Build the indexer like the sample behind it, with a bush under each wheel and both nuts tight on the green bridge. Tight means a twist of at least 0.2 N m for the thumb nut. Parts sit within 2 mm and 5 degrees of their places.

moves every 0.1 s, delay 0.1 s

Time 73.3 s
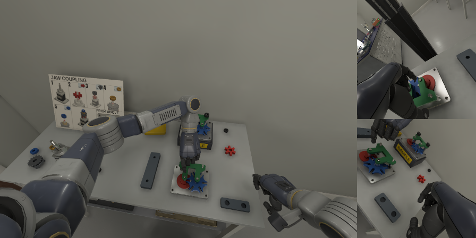C546 R568635291500600500481500598021t516521607i517572608m506544574r490540566l479539560e618584200 L505643328501600499496501600046t515495622i515410626m506457574r490460566l478461560e446587318

L457502500500467500500t501490485i501512482e442516476
L458502500500468500500t500496491i501510485e446516470
L458502499500468500500t500496495i500502493e450516465
L458502500500468500500t499500500i499499500e455514461
L458502500500468500500t500496499i500503499m500500499r500500499l501500499e460513458
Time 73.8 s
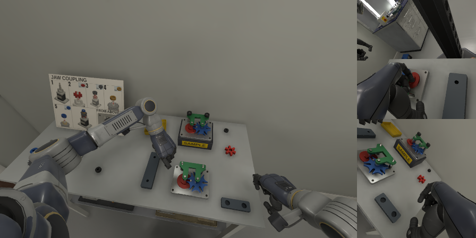C546 R568635291500600500481500598021t516521607i517572608m506544574r490540566l479539560e618584200 L482644329501600500439501579029t516484607i516422608m506457574r490460566l478461560e415596303

L457502500500468500500t500498499i500503499m501500500r500499500l501500500e465513455
L457503500500468500500t500496498r500500499l500500499e473515452
L458504500500468501500t500500499m500500501r500500501l500501500e482518451
L459506500500468501500t500501500e487517451
L460508500500468500500e491514453
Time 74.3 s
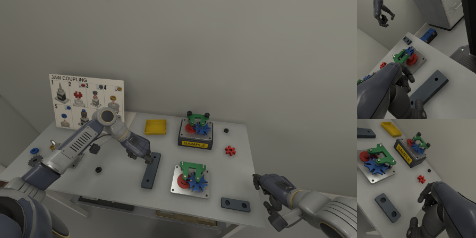C546 R568635291500600500481500598021t516521607i517572608m506544574r490540566l479539560e619584200 L459646329501600501404501529025t516481606i516425607m506457574r490460566l479461559e398604278

L460510500500468500500
L459510500500468500500l500499500
L459510500499468501500
L460510500499468501500
L460510500500468500500e509509466
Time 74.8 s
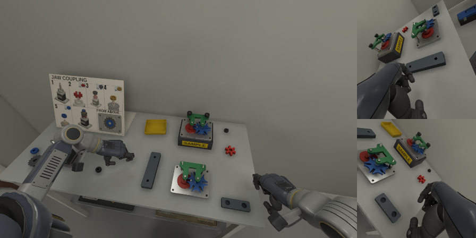C546 R568635291500600500481500598021t516521607i517572608m506544574r490540566l479539560e619584200 L437652330501600500405501469026t516482606i516425607m506457574r490460566l478461560e397612253

L460510500500468500500e510508469
L460510500500469501500
L464508501500472501500e526519483
L467507501500474501500e545531496
L472509500500477501500e549531504
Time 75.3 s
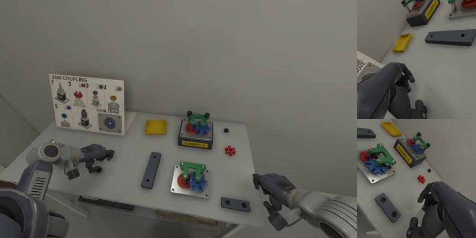C546 R568635291500600500481500598021t516521607i517572608m506544574r490540566l479539560e619584201 L416657331501600500437501422026t516482606i516425607m506457574r490460566l478461560e406619238

L478514499500481501500e540522505
L485514499500487501500e526513504
Le512506502
L498501499500499500500
hold
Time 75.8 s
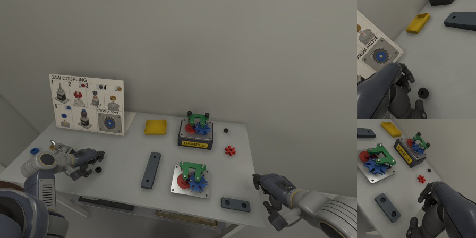C546 R568635291500600500481500598021t516521607i517572608m506544574r490540566l479539560e619584200 L407662331500600500459500409026t516482606i516425607m506457574r490460566l478461560e423629240

hold
L502505499500500501500t501495500i501505500
L502511499e512504503
L502513499i501505500e514505504
L501513499i500504500e511504504
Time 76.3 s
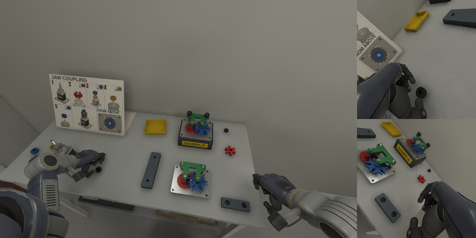C546 R568635291500600500481500598021t516521607i517572608m506544574r490540566l479539560e619584201 L408666331500600500459500409020t517478606i517429607m506457574r490460566l478461560e425630240

L500509499t500499500i500504501e508503503
L499505499t500497500i500504501e506502503
Lt500497500i500505500e504502502
Lt501496500i501505500
Lt501496500i501505500
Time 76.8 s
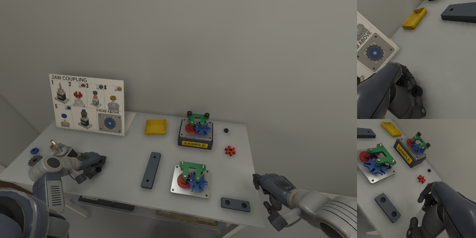C546 R568635291500600500481500598021t516521607i517572608m506544574r490540566l479539560e619584200 L408669330500600500459500409013t517474606i517435608m506457574r490460566l478461560e429632242

Lt500500499i500502499r500500499
Lt500497498i501504497m500500498r500500498l501500498
Lt500494497i501507496m500500497r500500497
Lt500493498m500500497r500500497l501500497
Lt500493497i501509496m500500497r500500497
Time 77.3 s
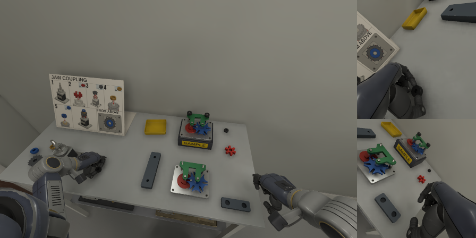C546 R568635291500600500481500598021t516521607i517572608m506544574r490540566l479539560e619584201 L408669330500600500459500409011t517473606i518436608m506457572r490460564l479461558e430632242

Lm500500497r500500497l501500498
Lm500500497r500500497l500500498
Lt500494498i501508497m500500497r500500497l500500498
Lt500497498i501506498m500500497l500500498
L500498499t500498498i501505498m500500497r500499498l500499498
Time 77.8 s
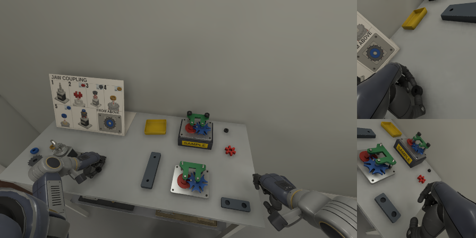C546 R568635291500600500481500598021t516521607i517572608m506544574r490540566l479539560e619584201 L408669331500600500459500409011t517472607i518436608m506457567r490460560l479460554e429632242

L501490499m500499498e500500503
L505480499l500499499e504501506
L522476500500501500500r500498499e517505509
L540476500500503500500e530508510
L553479499500503500500t500497498i501506497e537507507
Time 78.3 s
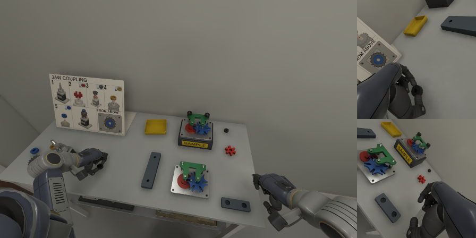C546 R568635291500600500481500598021t516521607i517572608m506544574r490540566l479539560e619584201 L414661331500600500458500409011t518472606i518436608m506456565r490458558l478459552e433633244

L560482499500503500500t500496498i501507497m500499499r499499499l500499499e534504501
L562483499499503500500i501508497
L561483499500503500500t500495497m500500498
L561484499500503499500t500494497i502509496r500500499
L562486499500504499500t500493497
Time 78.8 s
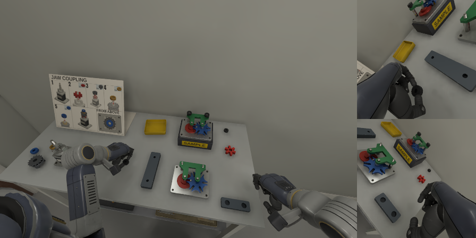C546 R568635291500600500481500598021t516521607i517572608m506544574r490540566l479539560e618584200 L447651331499600500453500412011t518472607i518436608m506455563r490457557l478458551e449635244

L562490499500504499500
L562494500500503499500
L562495500500503500500
L563495499500503500500e463496530
L561496499500503499500e464492544
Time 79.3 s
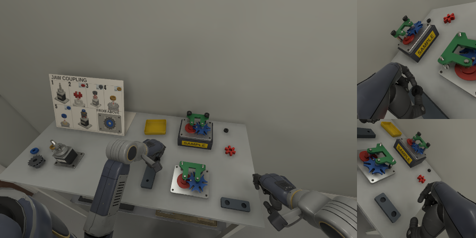C546 R568635291500600500481500598021t516521607i517572608m506544574r490540566l479539560e618584201 L481647331499600499447499415011t517472607i518436608m506455563r490457556l478458551e444635247

L556497500500503499500e477490550
L542502500e493493535
L526507499501501499500e501497515
L511506499e502500503
L502502499
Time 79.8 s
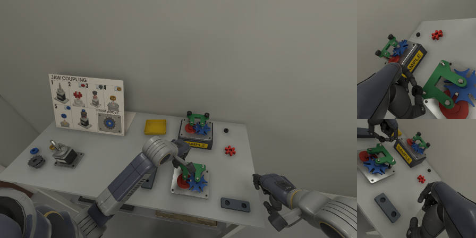C546 R568635291500600500481500598021t516521607i517572608m506544574r490540566l479539560e618584200 L504648331499600500444499417011t517472607i518436608m506455563r490457556l478458551e434631266

hold
hold
hold
hold
L499500499499500499500
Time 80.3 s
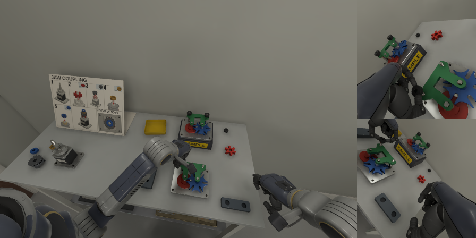C546 R568635291500600500481500598021t516521607i517572608m506544574r490540566l479539560e618584200 L505648331500600500444500417011t517472607i518436608m506455563r490457556l478458551e435631266

L498500499497500499500
L498502500
L499503499
L499504499
L499504499
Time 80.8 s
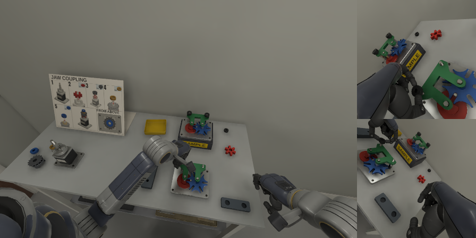C546 R568635291500600500481500598021t516521607i517572608m506544574r490540566l479539560e618584200 L504649331501600497444498417011t517472607i518436608m506455563r490457556l478458551e434631266

L499504499
L499504499
L499503499
hold
hold
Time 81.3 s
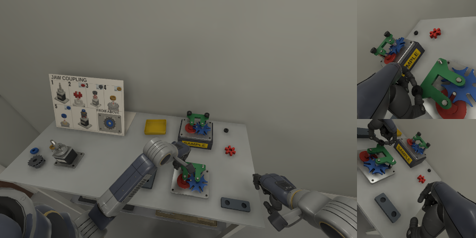C546 R568635291500600500481500598021t516521607i517572608m506544574r490540566l479539560e618584200 L504651331500600497444498417011t517472607i518436608m506455563r490457556l478458551e435632264

Lt500495498i501507497
Lt500498499i500503499
Lt500501500i500499500
Lt500503500i500498500
Lt500504501i500497500
Lt500505501i500496500
Lt499504499i499494499m500501505r500501502l501502502
Lt499502499i499496499m500502507r500502506l500501502
Lm500501509r500501504l500502505
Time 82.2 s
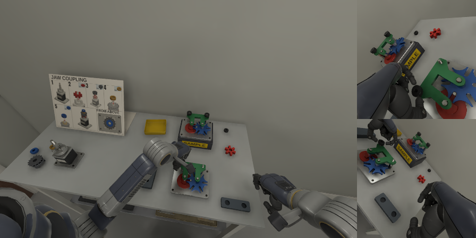C546 R568635291500600500481500598021t516521607i517572608m506544574r490540566l479539560e618584200 L504651331500600497444498417020t517478607i518430608m506456564r490458557l478459552e435632264

Lm500500506l500500504
L497500499m500499504r500500502l500500502
L485500496501500500500l501500502
L476500492502500500500r500500502
L490499491502500500500m500500501r500500502
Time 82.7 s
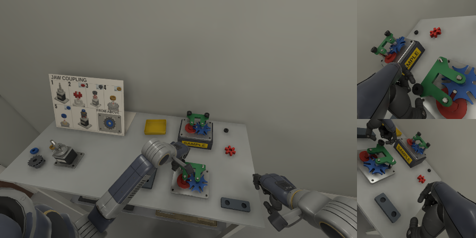C546 R568635291500600500481500598021t516521607i517572608m506544574r490540566l479539560e618584200 L502652330500600498444498417021t516478607i517428608m506457573r490459562l478460557e436632260

L511499490501500501500r500500502l500500502
L521500485r500500502
L524501480i501505499
L523502496i501510498r500501501l501501501
L520500520i501509498r500501501
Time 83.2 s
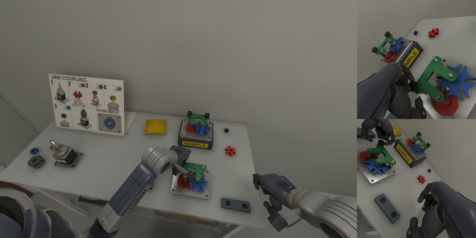C546 R568635290500600500481500598021t516521607i517572608m506544574r490540566l479539560e618584199 L505652324500600499444499417023t516478607i516423609m506457574r490459565l478460559e440634254

L508499528i500501500e492489542
L491499519i500498500
L481499514
L476499519t496498499
L473500510t494497498
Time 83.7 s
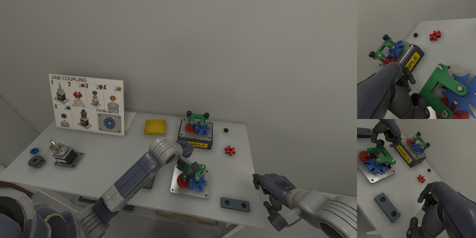C546 R568635291500600500481500598021t516521607i517572608m506544574r490540566l479539560e618584201 L507652333500600499444499417023t524481608i517429607m506457574r490460566l479461560e435631268

L470502490t490494497
L484503475t494496498
L505498480t498499500
L519498484
L523499480
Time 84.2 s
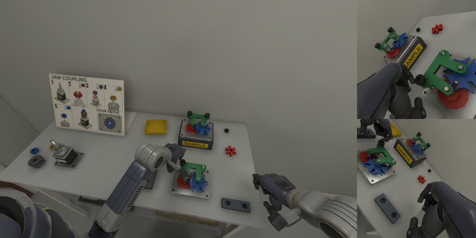C546 R568635291500600500481500598021t516521607i517572608m506544574r490540566l479539560e619584200 L499652329500600500445500417020t516477606i517428608m506457574r490460566l479461560e441634253

L523501485i501506499
L521501509i501510498
L515499528i500503499
L499498524
L484499515i500499500
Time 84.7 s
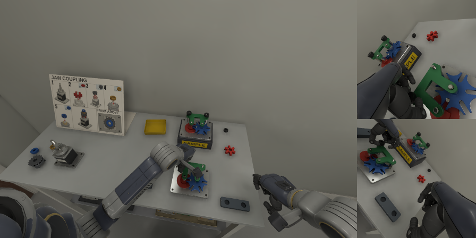C546 R568634291500600500481500598021t516521607i517572608m506544574r490540566l479539560e618584201 L510652331499600500444499417019t517477606i517430607m506457574r490460566l479461560e436631268

L477499516
L473500515t494499500
L469502499t489497499
L473503481t487494498
L496501477t496498499
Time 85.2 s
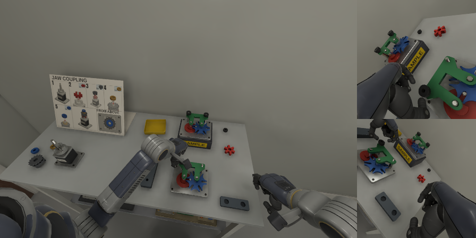C546 R568635291500600500481500598021t516521607i517572608m506544574r490540566l479539560e618584202 L500652335499600500444500417021t519479607i517429607m506457574r490460566l479461560e435632263

L515497484t500499500
L522498483t502501500
L524500479
L522501497i501508498e494496524
L519500523i501506499e487489553
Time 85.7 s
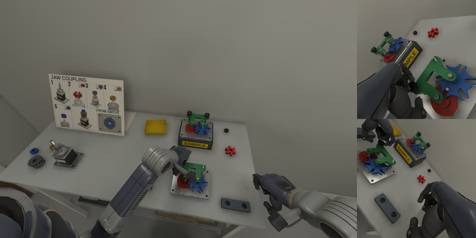C546 R568635290500600500481500598021t516521607i517572608m506544574r490540566l479539560e618584200 L505652325500600499444499417022t517477606i516425608m506457574r490460566l479461560e441634253

L506499528i500501500e490490541
L488499518e495497508
L479499514e494500495
L475499518i500499500e493499499
L470501506t492497500e499504481
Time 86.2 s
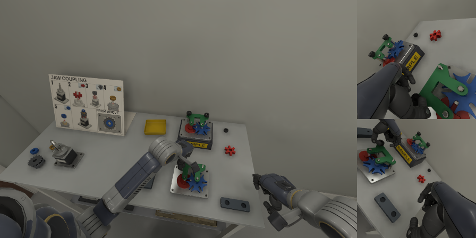C546 R568635291500600500481500598021t516521607i517572608m506544574r490540566l479539560e618584201 L507652334500600499443499418022t526480607i517429607m506457574r490460566l479461560e436631267

L467502486t488494498e515512450
L486502476t492496498e521510452
L509499482t498499499e510503484
L520499484t500501500e501500501
L523499478i500501500e504501496
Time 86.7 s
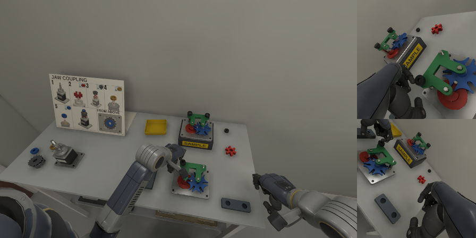C546 R568635291500600500481500598021t516521607i517572608m506544574r490540566l479539560e619584200 L500652329500600500445500417020t516477606i517427608m506457574r490460566l479461560e442634252

L523501489i501507499e497499514
L521501514i501509498e487492546
L512499528i500503499e486489551
L494498522i500499500
L481499514
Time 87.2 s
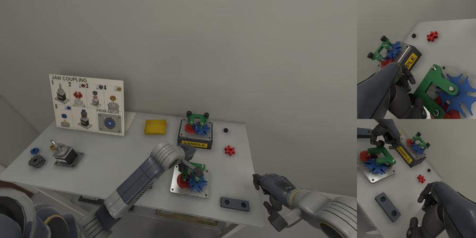C546 R568635291500600500481500598021t516521607i517572608m506544574r490540566l479539560e618584201 L510652332499600500444499417020t517478606i517430607m506457574r490460566l479461560e438632267

L476499517
L472501512t494498500
L467502493t490495499
L478503478t490494498
L502500479t496498499
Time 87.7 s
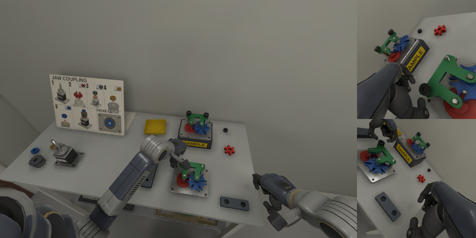C546 R568635291500600500481500598021t516521607i517572608m506544574r490540566l479539560e618584201 L499652334500600500444500417021t519479607i517428607m506457574r490460566l479461560e438633260

L518498483t499500500
L521498481i500501500
L523500484
L521501506i501509498
L516500526
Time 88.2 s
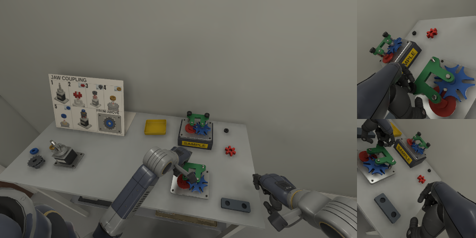C546 R568635291500600500481500598021t516521607i517572608m506544574r490540566l479539560e618584200 L506652325500600500444499417021t517477606i516426608m506457574r490460566l479461560e442634253

L500499525i500501500
L484499516i500499500
L477499516
L473500516t494499500
L468502500t491497499
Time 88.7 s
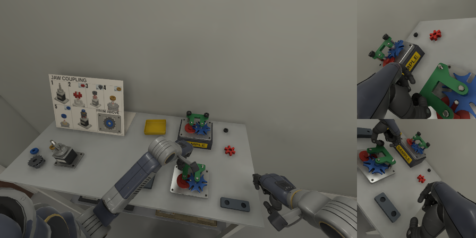C546 R568635291499600500481500598021t516521607i517572608m506544574r490540566l479539560e618584201 L507652334500600499443499418023t527480607i517429607m506457574r490460566l479461560e436631267

L470503482t488495498
L494501477t495498499
L514498483t498500500
L521498483
L524500479t501500500
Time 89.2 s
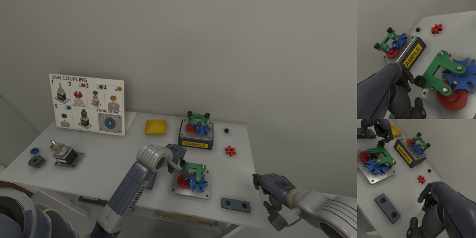C546 R568635291500600500481500598021t516521607i517572608m506544574r490540566l479539560e619584200 L500652329499600500445500416021t516477606i516426608m506457574r490460566l479461560e443634252

L522501497i501508498e493497524
L520500523i501507499e486490553
L506499528i500501500e489491541
L487499518e495498507
L478500514e495501495
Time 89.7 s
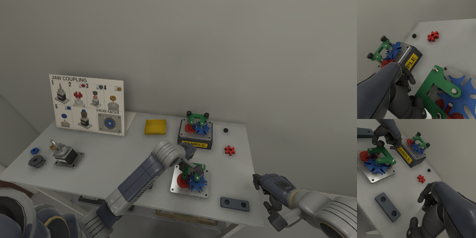C546 R568635291500600500481500598021t516521607i517572608m506544574r490540566l479539560e618584201 L510653332499600500444499417020t517478606i517430607m506457574r490460566l479461560e439632267

L475500518t494499500e494499500
L481501507t492498500
L490502491t488496498
L499503486t490495497
Lt495498499
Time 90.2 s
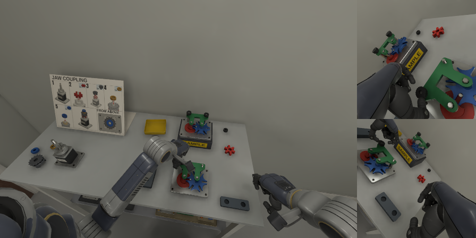C546 R568635291500600500481500598021t516521607i517572608m506544574r490540566l479539560e618584202 L503652334500600500444500417021t519479607i517429607m506457574r490460566l479461560e439633262

Lt499499500
Lt501500501
hold
hold
hold
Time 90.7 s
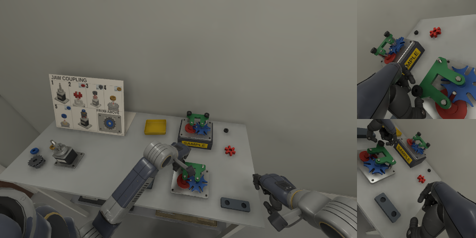C546 R568635291500600500481500598021t516521607i517572608m506544574r490540566l479539560e618584200 L504653331500600500444500417019t516477606i517429607m506457574r490460566l479461560e440633259

hold
hold
hold
L485499495
L475499492
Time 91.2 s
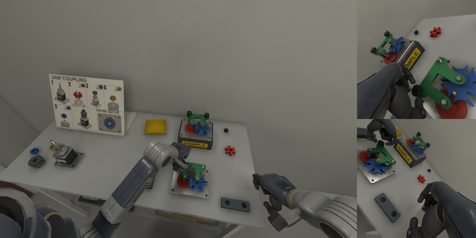C546 R568635291500600500481500598021t516521607i517572608m506544574r490540566l479539560e618584200 L504653331500600500444499417019t516477606i517429607m506457574r490460566l479461560e440633259

L489499491
L510500490
L521500485
L526501480i501504499
L525503496i501509498
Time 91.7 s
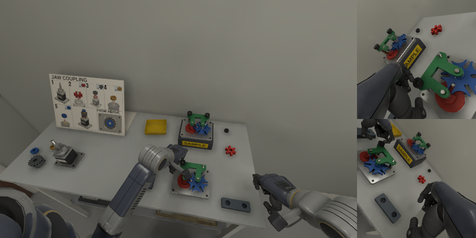C546 R568635291500600500481500598021t516521607i517572608m506544574r490540566l479539560e619584200 L502652327500600500445500416023t516477606i516421609m506457574r490460566l479461560e444635251

L522502521i501509498e484491553
L507499527i500502500e489492542
L488498518i500499501e495498509
L478499514e495500496
L475499519e494499500
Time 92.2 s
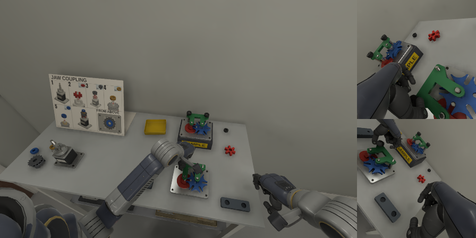C546 R568635291500600500481500598021t516521607i517572608m506544574r490540566l479539560e618584200 L508653333500600499444499417020t521479607i517430607m506457574r490460566l479461560e439632265

L471501505e501504481
L470502484t488494497
L491502475
L512499483t499500500
L521498484t501501501
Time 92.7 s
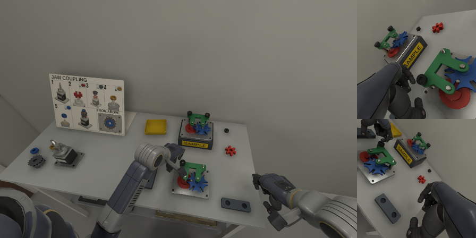C546 R568635291500600500481500598021t516521607i517572608m506544574r490540566l479539560e619584200 L498653329500600500444500417019t515477606i517429608m506457574r490460566l479461560e444635250

L524499478
L524501493t501500500i501508498
L523500519i502510497e485492552
L509499528i500502499e489492544
L490499519i500499500e495497511
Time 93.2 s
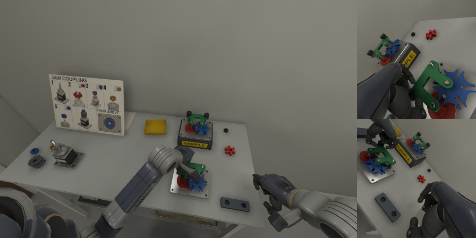C546 R568635291500600500481500598021t516521607i517572608m506544574r490540566l479539560e618584201 L509653329499600500444499417020t516478607i517430608m506457574r490460566l479461560e440633262

L479499514e495500496
L476499519e494499501
L480500509t490499499e498502494
L487501491t484498499e505506478
L491501487e507505477
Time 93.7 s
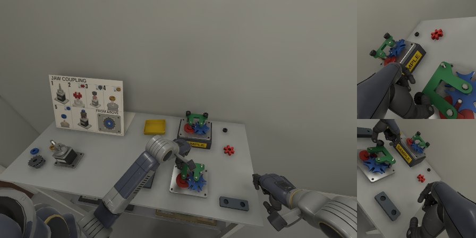C546 R567635291499600500481499598021t516521607i517572608m506544574r490540566l479539560e617584202 L504653335500600499444499417021t531478607i517429607m506457574r490460566l479461560e437633265

L497500492t489498498e503502489
Lt499500500e500500498
Lt502500500
Lt504501501
hold
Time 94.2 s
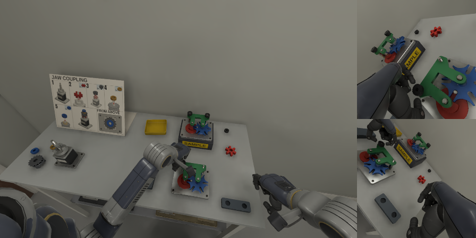C546 R568635291500600500481500598021t516521607i517572608m506544574r490540566l479539560e618584200 L504653331500600500444500417020t514477606i517429607m506457574r490460566l479461560e441634258

L499500499
L499500499
hold
hold
Lt500498500i500501500
